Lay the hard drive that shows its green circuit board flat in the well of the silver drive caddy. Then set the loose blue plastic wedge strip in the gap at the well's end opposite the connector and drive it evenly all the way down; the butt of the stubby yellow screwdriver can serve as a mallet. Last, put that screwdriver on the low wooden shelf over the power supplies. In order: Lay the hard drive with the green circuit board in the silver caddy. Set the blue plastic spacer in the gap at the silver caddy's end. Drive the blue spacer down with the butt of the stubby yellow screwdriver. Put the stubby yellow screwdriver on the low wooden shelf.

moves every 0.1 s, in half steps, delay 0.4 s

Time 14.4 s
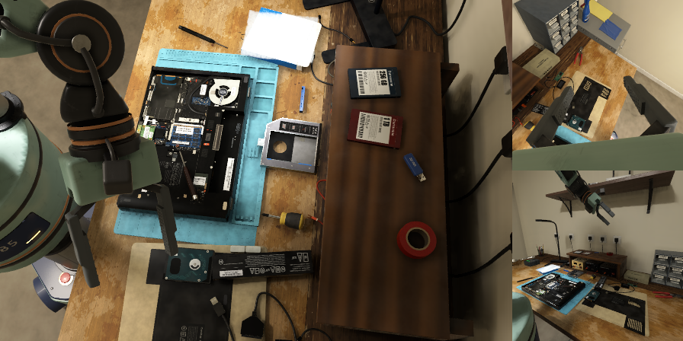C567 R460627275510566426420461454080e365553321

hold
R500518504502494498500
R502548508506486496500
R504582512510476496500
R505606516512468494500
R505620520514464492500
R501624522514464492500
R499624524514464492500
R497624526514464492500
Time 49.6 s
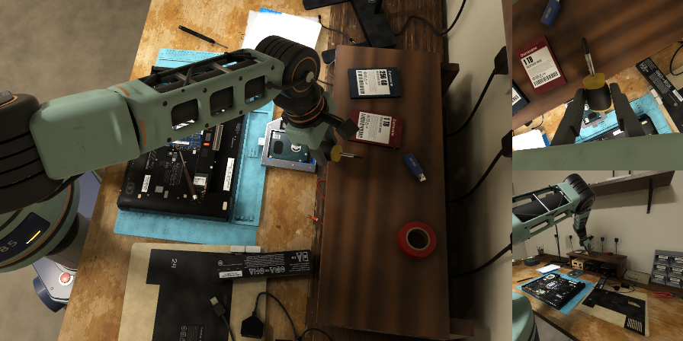C567 R528692337530594487459500409034e430610301

R508536496505492516500
R502526500
hold
hold
hold
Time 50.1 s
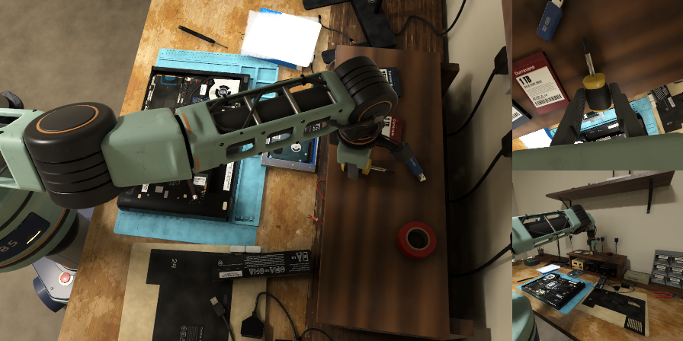C567 R537697334512599496467500406035e439627310

hold
R500500500500500500515
R500500500500500500513
hold
hold
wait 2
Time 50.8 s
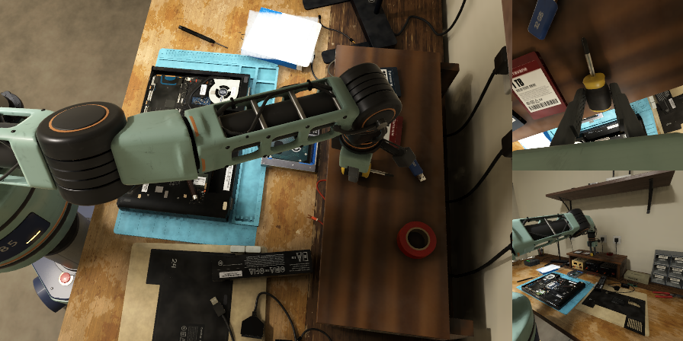C567 R537700334510599496467500406035e440631313

R496486500
R492456500500500496500
R484434501498500492532
R468438503495500484500e460420443
R452456504491500476500e447410428
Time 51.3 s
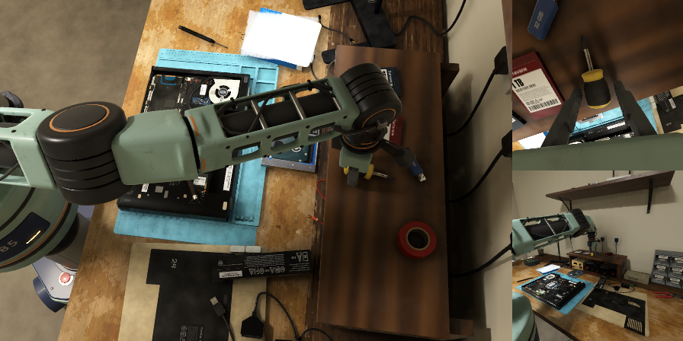C567 R537699334510599496467500406048e440630312

R440466504491500472500
R428466507489500466500
R422466509489500464500
R426470509489498468500
R440476506491498474500
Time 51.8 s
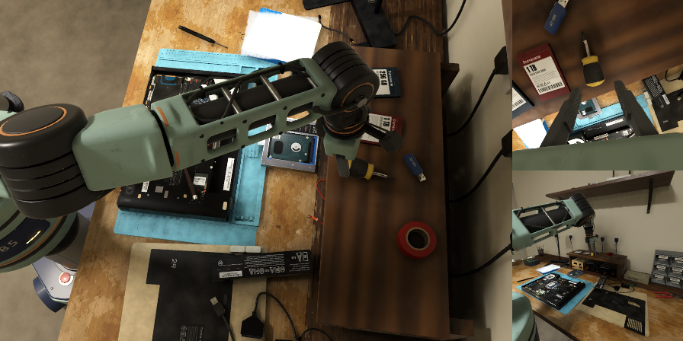C567 R530688334523597492467500406068e431613301

R466488503
hold
R496498500
hold
hold
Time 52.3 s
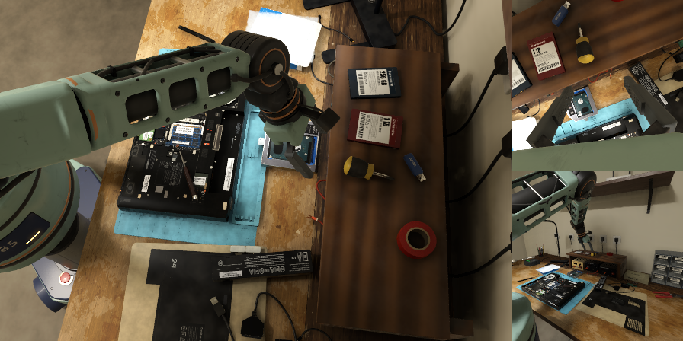C567 R516682336544588485467500405080e417593296

hold
hold
R500500500
hold
hold
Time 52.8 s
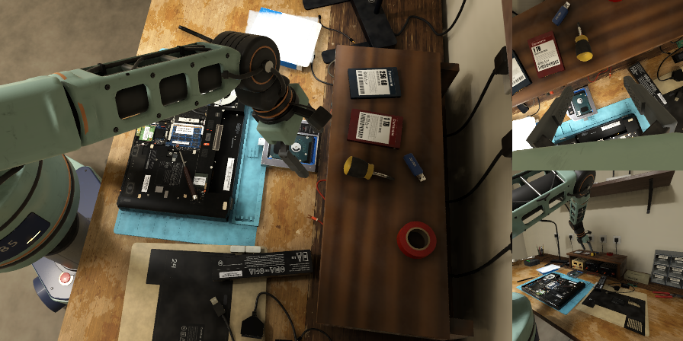C567 R515682336544588485468500405080e417592296

hold
hold
hold
hold
hold
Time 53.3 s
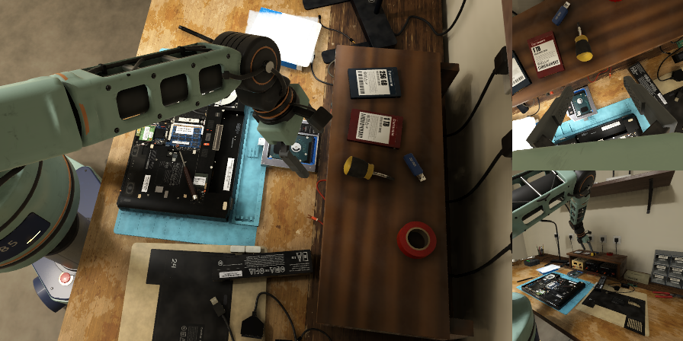C567 R515682336544588485468500405080e417592296

done
